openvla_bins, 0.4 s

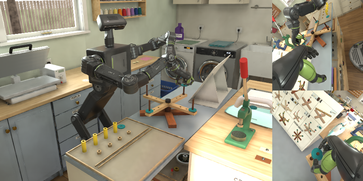R 307 -30 1508, 5 86 51, 99 4 -16, 23, tips 17 20 106, 16 73 108, 6 45 64, -10 42 58, -22 41 52. L 229 -185 1722, 1 93 36, 12 -36 92, 72, tips 15 -3 124, 21 -90 125, 4 -90 126, -12 -91 121, -28 -93 108. Base. Camera 663, -2 -93 -36

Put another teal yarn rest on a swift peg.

128 135 131 128 128 128 22 128 128 128 128 128 128 128 128 128 128 128 128 128 128 128 128 128 128 128 128 128 191 128 128 128 128 128 128 128 128 128 128 128 128 128 128 128 128 128 128
